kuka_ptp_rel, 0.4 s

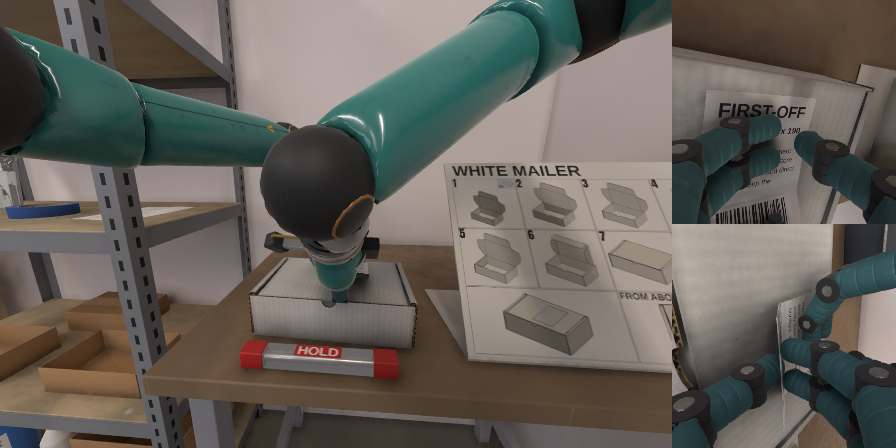R joints 111 40 -107 120 42 -94 136, 513 -116 94, 73 -29 -61, 57 -22 79, 0, tips 0 -8 145, 12 6 146, -12 6 147. L joints 97 9 -56 37 -87 75 -60, 575 -148 89, -9 -49 -87, -17 -85 50, 8, tips 0 15 145, 12 -10 145, -12 -10 145. Torso joints 448. Base. Head -14 12. Camera 195 -22 243, 95 -24 -21, -24 -97 0

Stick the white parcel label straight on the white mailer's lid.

R: PTP_REL {A1 0.16, A2 0.05, A3 0.27, A4 0.50, A5 0.27, A6 -0.47, A7 0.11}
R: GRIP(10.1)
R: SET_thumb({thumb_x 0.0, thumb_y -9.5, thumb_z 0.3})
R: SET_index({index_x 0.0, index_y 8.7, index_z 0.4})
R: SET_middle({middle_x 0.0, middle_y 9.2, middle_z 0.5})
L: PTP_REL {A1 -0.02, A2 0.08, A3 0.00, A4 0.17, A5 -0.02, A6 0.00, A7 0.09}
L: GRIP(20.6)
L: SET_index({index_x 0.0, index_y -3.9, index_z 0.9})
L: SET_middle({middle_x 0.0, middle_y -3.8, middle_z 1.6})
